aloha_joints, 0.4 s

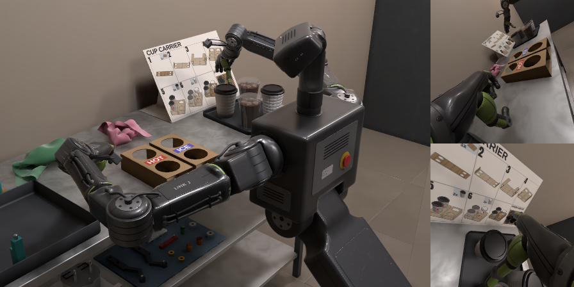R joints 98 43 -81 64 60 -82 51, 651 -384 163, 0 0 -100, 85 -53 0, 96, tips 15 -32 111, 21 125 112, 4 124 114, -12 123 111, -29 118 91. L joints 59 83 -53 100 132 -55 -55, 459 324 111, 20 -31 -93, -50 79 -37, 30, tips 16 -16 107, 16 -78 108, 6 -43 74, -10 -40 66, -21 -39 60. Torso joints 305. Base. Camera -650 1088 842, 61 -66 -44, -74 -67 0
[1.025, 1.447, -0.930, 1.738, 2.301, -0.958, -0.959, 0.31, 0.016, -0.016, 0.107, 0.016, -0.078, 0.108, 0.006, -0.043, 0.074, -0.010, -0.040, 0.066, -0.021, -0.039, 0.060, 1.710, 0.756, -1.413, 1.109, 1.041, -1.433, 0.887, 1.00, 0.015, -0.032, 0.111, 0.021, 0.125, 0.112, 0.004, 0.124, 0.114, -0.012, 0.123, 0.111, -0.029, 0.118, 0.091, 0.305, 0.000, 0.000, 0.000]

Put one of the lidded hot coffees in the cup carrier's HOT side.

[1.025, 1.447, -0.930, 1.738, 2.301, -0.958, -0.960, 0.31, 0.017, -0.016, 0.106, 0.016, -0.078, 0.108, 0.006, -0.043, 0.075, -0.010, -0.040, 0.067, -0.021, -0.039, 0.059, 1.621, 0.793, -1.415, 1.175, 1.007, -1.373, 0.945, 1.00, 0.015, -0.028, 0.113, 0.021, 0.116, 0.118, 0.004, 0.117, 0.119, -0.012, 0.117, 0.116, -0.028, 0.115, 0.095, 0.305, 0.000, 0.000, 0.000]
